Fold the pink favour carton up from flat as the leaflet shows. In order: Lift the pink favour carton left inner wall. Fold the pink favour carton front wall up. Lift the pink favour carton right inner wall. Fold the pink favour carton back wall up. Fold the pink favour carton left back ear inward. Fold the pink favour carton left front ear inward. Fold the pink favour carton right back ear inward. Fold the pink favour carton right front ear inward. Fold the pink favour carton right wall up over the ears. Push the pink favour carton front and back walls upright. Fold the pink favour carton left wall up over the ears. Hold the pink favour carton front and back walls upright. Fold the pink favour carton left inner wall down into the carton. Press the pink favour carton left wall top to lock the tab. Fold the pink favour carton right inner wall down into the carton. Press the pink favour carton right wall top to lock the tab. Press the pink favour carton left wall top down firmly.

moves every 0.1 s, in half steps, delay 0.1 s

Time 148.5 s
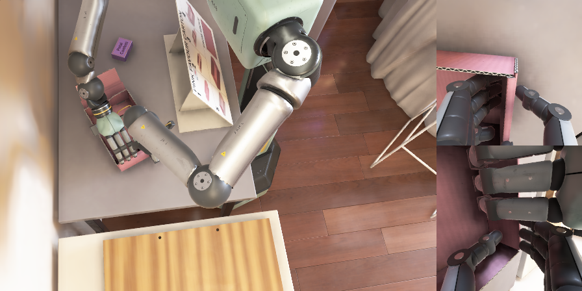C567 R451808370540567438538426444024t500480645i523522647m500522648r477521647e434737486 L471816377496600506554507416022t500520643i523480646m500480646r477480646e515720318

Rm500481494r500483495 Lt500503502
Ri500480494r500482495 Lt500501501i500499500
Rm500480494
Ri500479493r500481494
Rm500480493
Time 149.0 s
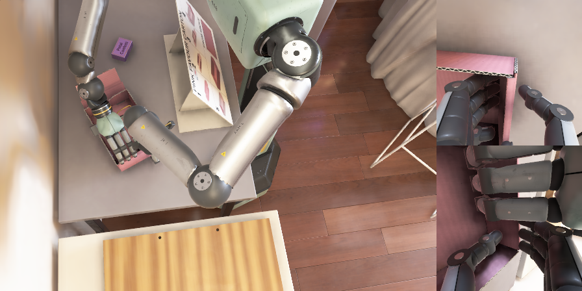C567 R451807370540567438538426444022t500480645i523520647m500520647r477519647e434737486 L471816377496600506554507416027t500523645i523478646m500479647r477479646e515720318

Ri500478493m500480493r500481494
Rm500479493r500481494
L496502498
Ri500478493r500481494
Rm500480493
Rm500480493 L500500500
Rm500480493
R493538517 L498502499m500501499
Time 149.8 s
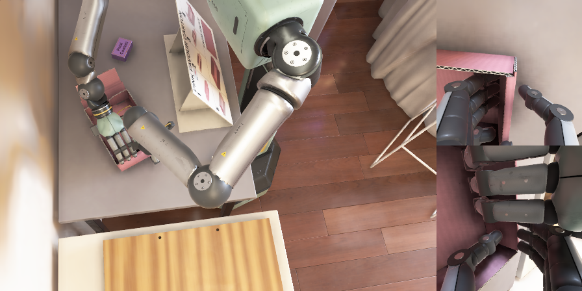C567 R451807370540567438538426444021t500480645i523519647m500519647r477518646e434737485 L471816377496600506554507416027t500523645i523478646m500479647r477479646e515720318

R496524516m500480493 L498506499
R498512512i500479493 L500508500t500497500i500503500m500501500r500503500
R499504511 Lt500495500i500505500m500499500r500499500
R502498510i500486495m500487495r500489496 L502502501t500495500r500499500
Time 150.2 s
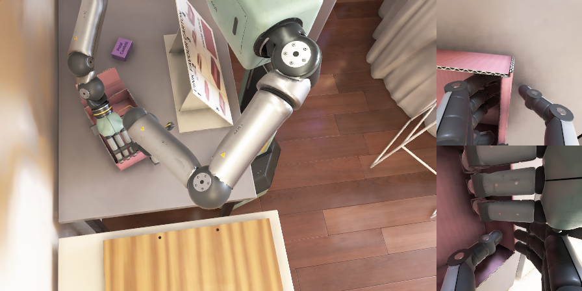C567 R451806370539569439538427442013t500480645i523511645m500511645r477511644e433736485 L470817376496600506554507416025t500522645i523479646m500479646r477479646e515721318

R502494510i500490496m500492496r500494498 L503500499t500495500i500499500r500499500
R501494507i500495498m500497498r500499500 Lt500495500i500499500
Ri500499499m500501500r500504502 L503498499t500495500
Ri500502500m500504502r500509503 Lt500497500i500501500r500501500
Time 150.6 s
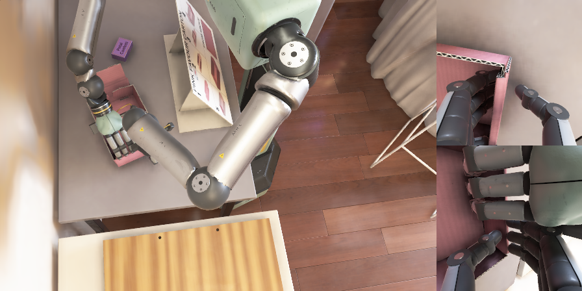C567 R451804371538570440538429441006t500480645i523504643m500504641r477504642e432735486 L470817376496600506554507416021t500516645i523480647m500478646r477477647e516721318

Ri500505501m500507503r500512504 L503500499t500494497i500505499m500504499r500505499
Ri500506502m500510504r500510503 Lt500484492i500511497m500510497r500511497
Ri500507502m500510503r500507502 Lt500475485i500516494m500516495r500517494
Ri500508502m500508502 Lt500476485i500514494m500514495r500516494
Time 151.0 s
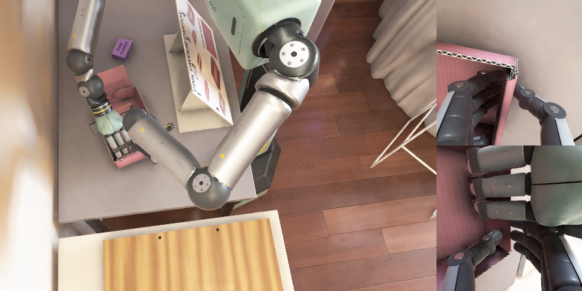C567 R451805371538571440538429440014t500480645i523510644m500512645r477515646e432735486 L471817376496600506554507416007t500508642i523486645m500483645r477482646e516721318

Ri500508502 Lt500478487i500514495m500513496r500515495
hold
Lt500479488
Lm500513495
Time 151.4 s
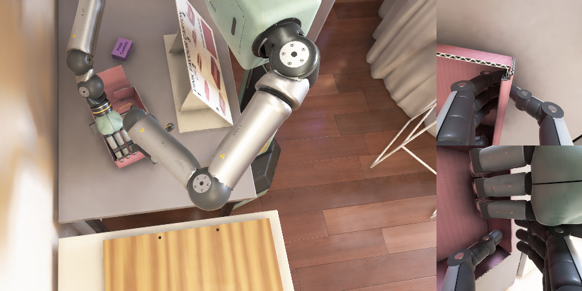C567 R451805371538571440538429441020t500480645i523518646m500518646r477518647e432735486 L471817376496600506554507416003t500506641i523487645m500485645r477483645e516721318

Li500514494
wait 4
L505498503
hold
hold
hold
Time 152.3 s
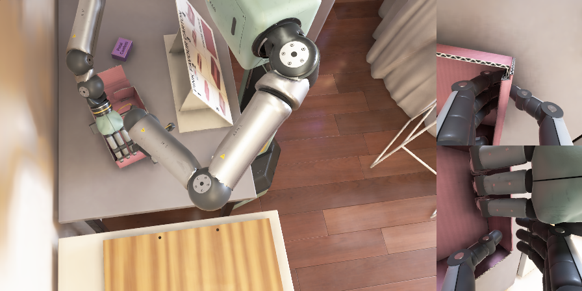C567 R451805371538571440538429441020t500480645i523518646m500518646r477518647e432735486 L471817376496600506554507416003t500506641i523487645m500485645r477484645e516721318

R500500509500510500500 L501500503
R496502516500516500500 L501502503
R496506516500512500500
R499510506 L502500501
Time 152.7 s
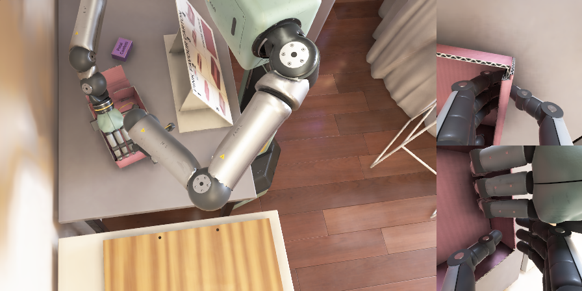C567 R450805373534571438533429438020t500480645i523518646m500518646r477518647e433736490 L471818376496600506554507416003t500506641i523487645m500485645r477484645e516721318

R501512503 L500502500
R501512503
R499516506i500499500
R499520506 L502502501
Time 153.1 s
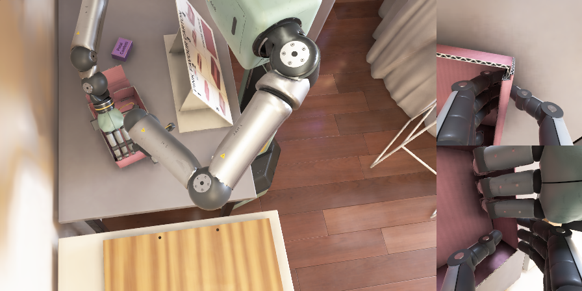C567 R450807373534570437533428439023t500480645i523521647m500520647r477521647e434737490 L471818376496600506554507416003t500506641i523487645m500485645r477484645e516721318

R499524506m500498500r500497499
R501526507i500496500m500496500
R501528507i500494500m500495500r500494499
R501530507i500493499m500493500r500493499
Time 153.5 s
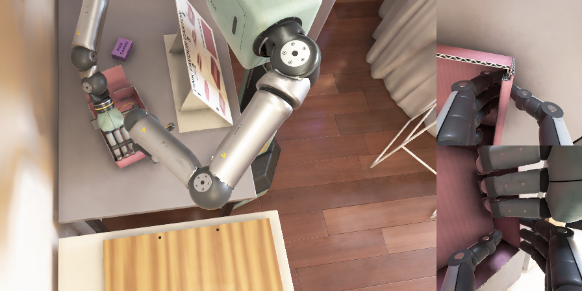C567 R450807373534569436533427440025t500480645i523523648m500523647r477523647e434738491 L471818376496600506554507416003t500506641i523487645m500485645r477484645e516721318

R500534509i500491499m500492499r500491499
R500538509i500490498m500490498r500490498 Lt500479488m500514494
R500540509i500488498m500489498r500489498
R500540509i500486497m500487498r500487497
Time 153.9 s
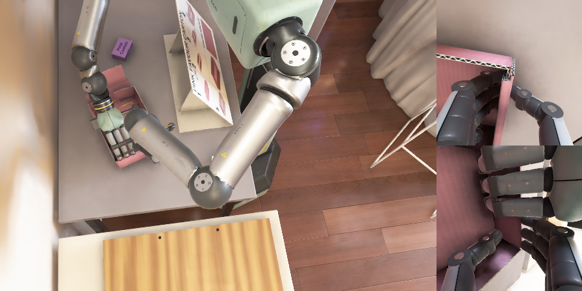C567 R449808374535567435533426441027t500480645i523525648m500524648r477524648e434738492 L471818376496600506554507416003t500506641i523487645m500485645r477484645e516721318

Ri500485497m500486497r500486497
Ri500484496m500485497r500485496
Ri500482496m500483496r500484496
Ri500481495m500482496r500483496
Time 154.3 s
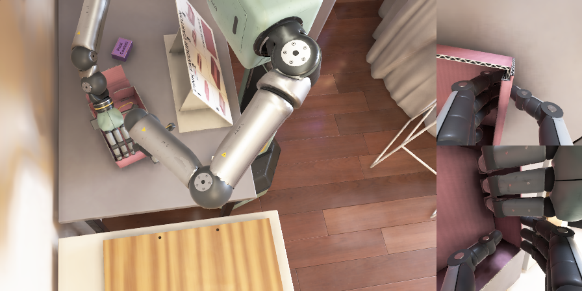C567 R450808374535567435533426442026t500480645i523524648m500523647r477523647e434739492 L471818376496600506554507416003t500506641i523487645m500485645r477483645e516721318

R500540509i500481495m500482496r500482496
Ri500480495m500482496r500482496 Lt500480489i500515493
Ri500480495m500481495r500482495
Rr500482495
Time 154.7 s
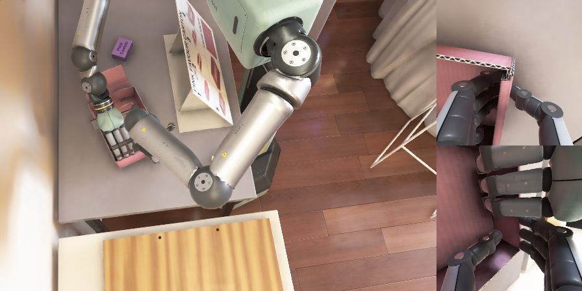C567 R450807373535567434533426442023t500480645i523521647m500521647r477521647e434739491 L471818376496600506554507416003t500506641i523487645m500485645r477483646e516721318

Ri500480494m500481495r500482495
Ri500480494r500482495 Lt500482490i500514494m500513494r500513495
Ri500480494 L500500500t500492496i500506498m500506498r500506498
R499546515m500482495r500482495 L500498500t500501500i500500501m500500501r500500501
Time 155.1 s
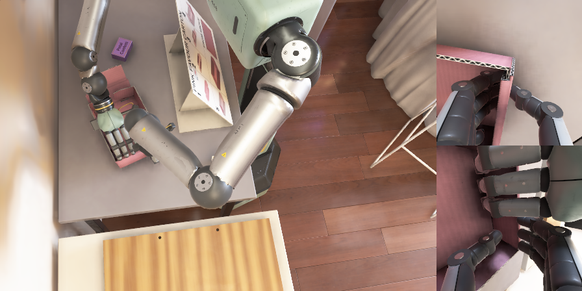C567 R450807373535567434533426442022t500480645i523520647m500519647r477519647e434738491 L471818376496600506554507416004t500506641i523487646m500485645r477483646e516721318

Ri500480494 L500496500i500499500m500499500r500499500
L501494498t500501500
Rm500482494 Li500500499m500500499r500500499
Ri500480493r500483494 Lt500501500i500499499m500499499r500499499
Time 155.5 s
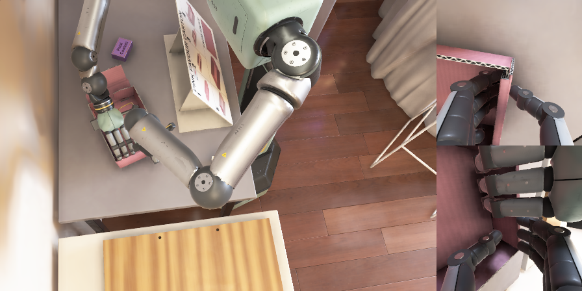C567 R450807373535567434533426442021t500480645i523519647m500518647r477518647e434739491 L471817376496600506554507416008t500508642i523484646m500482645r477481646e516721318

Lt500507501i500495500m500495500r500495500
Lt500513502i500494500m500493500r500494500
R498548517 Lt500512502m500494501
Lt500509502i500498500m500498501r500499500
Lm500501501
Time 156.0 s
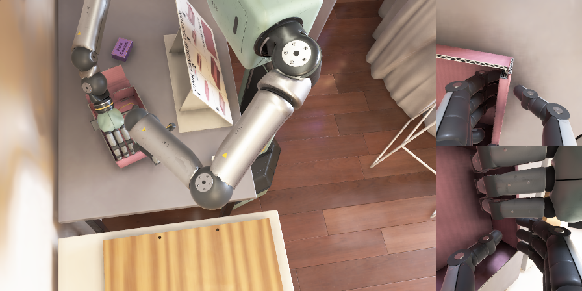C567 R450807373535567434533426442020t500480645i523518646m500518646r477518646e434739491 L471817376496600506554507416025t500519644i523479646m500476646r477475646e516721318

Rr500484495 Lr500502500
Lm500503500r500503500
L496500500m500502500
hold
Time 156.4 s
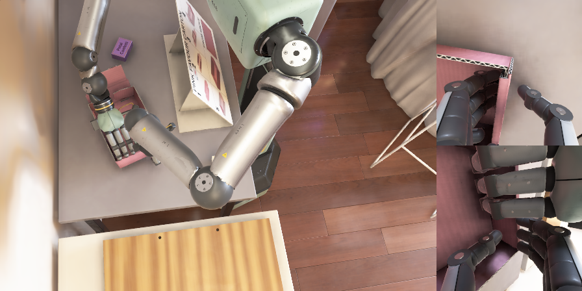C567 R450807373535567434533426442020t500480645i523518646m500518646r477518646e434739491 L471817376496600506554507416025t500522645i523479646m500479646r477478646e516721318

L498500499
Rm500483495
hold
R499542515 L499498502500504500500
R500530509r500485495 L496490507500512500500
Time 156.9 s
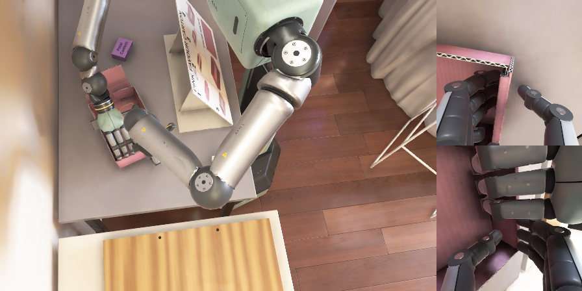C567 R450807373535567434533426442020t500480645i523518646m500518646r477518646e434739491 L471817376496600506553507416025t500522645i523479646m500479647r477479646e516721318

R501516503i500481494 L495486509500516500500
R503506499r500486496 L497490505
R501498498i500486495m500488496r500489497 L499496502
R498488504i500489496m500492497r500493498
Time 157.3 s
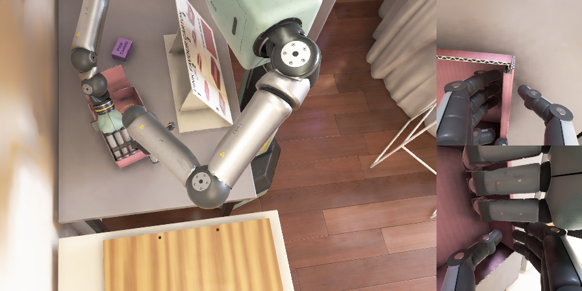C567 R450805371534569437533428439010t500480645i523508644m500508644r477508644e434737489 L470815377496600506547507412025t500522645i523479646m500479647r477479646e515720318

R498478508i500495498m500497499r500498499
R497464514i500500499m500502501r500502501e488476510
R495458518i500510503m500510503r500510503
R498476512i500514504m500512503r500511503
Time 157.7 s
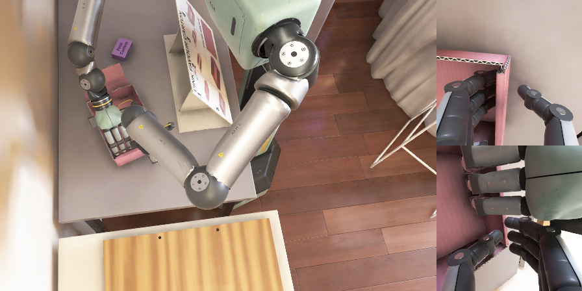C567 R449798374533571438533429438012t500480645i523507643m500510644r477510645e432733492 L470815377496600506547507412025t500522645i523479646m500479647r477479646e515719318

Ri500513504m500510503r500510502
hold
Rm500503501r500503501
hold
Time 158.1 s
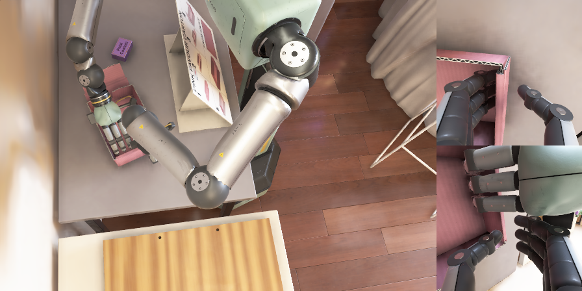C567 R449798374534571438533429438019t500480645i523517646m500517647r477518646e431733492 L470815377496600506547507412025t500522645i523479646m500479647r477479646e515719318

R502498501
L504498502
L505498503
hold
hold
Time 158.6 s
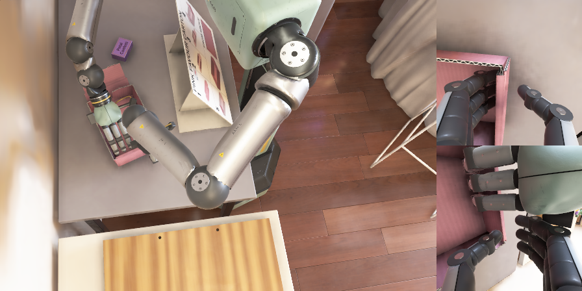C567 R449798374534571438533429438020t500480645i523518646m500518647r477518647e431733492 L471815377496600506547507412025t500522645i523479646m500479647r477479646e515719318

L499480502e494484499
R502498505 L497456505502500501500e489460494
R497492523 L495438506505502503500e495444488
R489484546t500502500i500499500m500498500r500498500 L496432507507502504500t500499500i500501500m500502500e506452485
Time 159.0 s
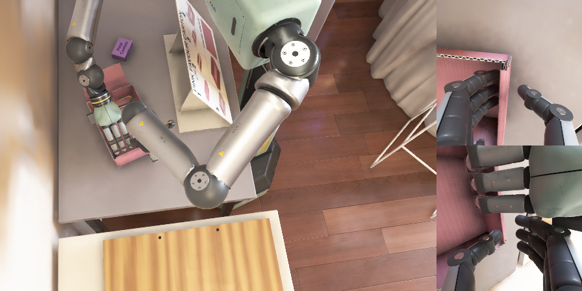C567 R449798375534571438533429438020t500480645i523518646m500518647r477518647e431732494 L470809378496600507547508412025t500522645i523479646m500479647r477479646e514712316

R482474568i500499500m500499499 L493438505512500507500t500501500i500499500m500501500r500499500e522468480
R481470583498500499500t500507498i500497500m500496499r500496499 L490454506518500509500t500495499i500502500m500503500r500502500
R478468588t500501500i500501500m500500501r500499500 L489468503523500512500t500499500i500500501m500501500r500500501
R482470590t500505498i500498499m500498499r500497499 L486478501525500513500t500496500i500504500m500504500r500504500
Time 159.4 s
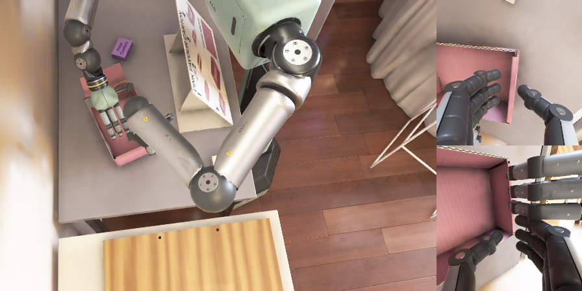C567 R445792390534570437533429438014t500484644i523516646m500515646r477516646e432728511 L468797379490598518546520413022t500520644i523479646m500481647r477479646e522708311

R479468586t500498501i500500501m500501500r500501500 L479492514519500510500t500497500i500504500m500504500r500504500
R477468587498500499500i500499501 L467504528512500507500t500496501i500505500m500505500r500505500
R477472587m500501501 L456512545511500506500t500496500i500505500r500504500
R478478590 L450518553511500506500r500504500
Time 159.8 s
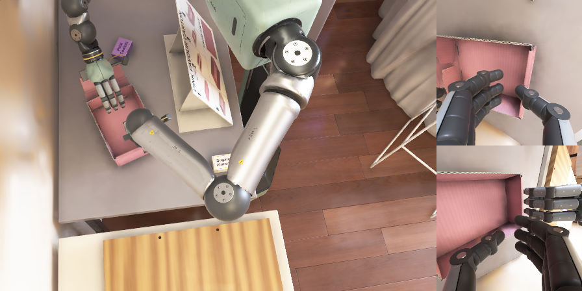C567 R440785411533570436533428439015t500483645i523516647m500516646r477516646e436721528 L460797385484594531544535417013t500516645i523484647m500486647r477484646e522711311

R479482591498500499500e526462570 L459534544t500494498i500503499m500504499r500503499
R482486590496500498500 L475550530t500489496i500505498m500506498r500505498
R482490590 L489554517t500500501i500501500m500500501r500501500
R482496590497500496500 L496548507497500501500t500499500i500501500m500501500r500501500e487520516
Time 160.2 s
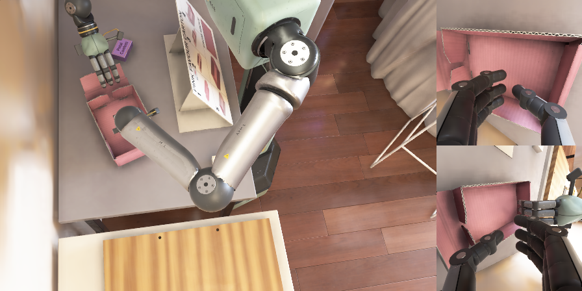C567 R435782431534568435532427440016t500482645i523516647m500516647r477516646e443713544 L453806392483592534543538418002t500510643i523489645m500490646r477488645e516718317

R478506588497500496500 L502530501t500505502i500498501m500497501r500499501
R476518580495498497500 Li500499501r500500501
R479530561495498497500
R482532543496500498500 L503500499
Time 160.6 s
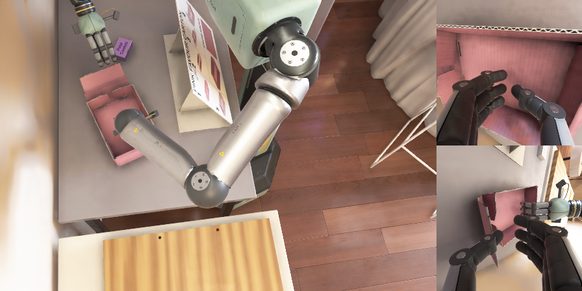C567 R431784447535565433531424442016t500482645i523516647m500516647r477516646e450710552 L453810393483593533543537418008t500513644i523487646m500487647r477487646e515720318

R492520520498500499500
R500506504
hold
hold
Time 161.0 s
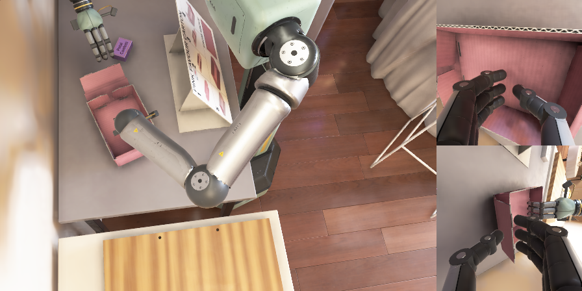C567 R429788452536564432530423443016t500482645i523516647m500516647r477516646e450710553 L453810393483593533543537418010t500514645i523487647m500487647r477487647e515720318

hold
L503498499
R502498496 L504498497
hold
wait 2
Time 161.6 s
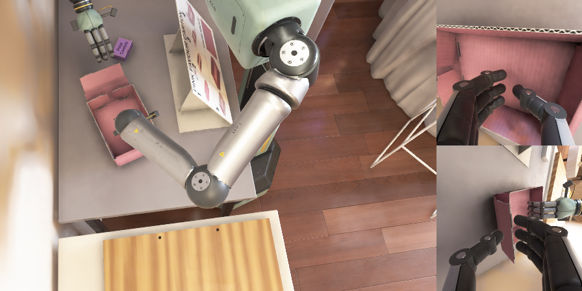C567 R429788451536564432530423443016t500482645i523516647m500516647r477516646e450710553 L453810393483593533543537418010t500514645i523487647m500487647r477487647e515720318

R501528498498500499500 L504518497
R496560498496500498500 L505540496500498500500
R497570496495500497500 L505544494
R501566494495500497500t500498500i500502500m500502500r500501500 L504536493
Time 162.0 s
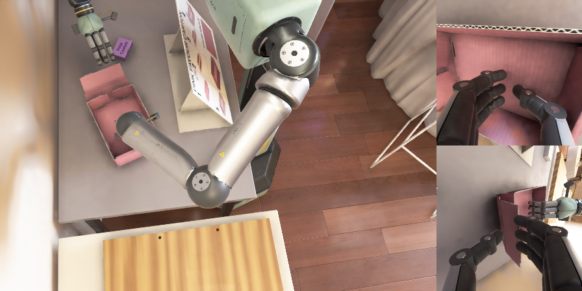C567 R428798451537562431529422445016t500482645i523516647m500516647r477516646e448715549 L454817392483593533544537418010t500514645i523487647m500487647r477487647e516723319

R507560490493500496500t500496500i500504500m500504500r500504500 L504520497
R511554488489500494500t500499500i500502500m500502500r500501500 Lt500504502
R515534476482502491500t500496500i500504500m500504500r500504500 L504510500t500507503
R520514463479502489500t500494500i500506500m500506500r500505500 Lt500508504
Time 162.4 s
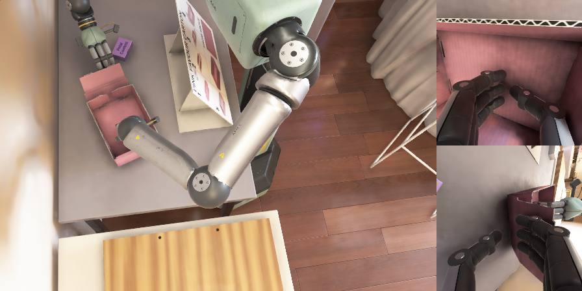C567 R429809449540556427526417451021t500480645i523518647m500519647r477518646e447723544 L454818391482593532544537418005t500509642i523487647m500487647r477487647e516724319

R524494454481500490500m500505500r500505500 Lt500509505
R527484453486500493500 Lt500510505
R528480456491500495500 Lt500512505
R524480458i500502500e495502493 Lt500513505
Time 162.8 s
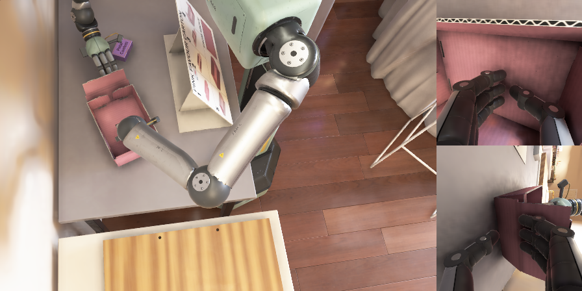C567 R434808439543543420520410462031t500475645i523523647m500523647r477523646e447728542 L454818391482593532544537418005t500509642i523487647m500487647r477487647e516724319

R523482460 Lt500514506
R522486462502502501500 Lt500515506
R518494471514500507500i500502500 Lt500516506
R512500481527500514500 Lt500517506
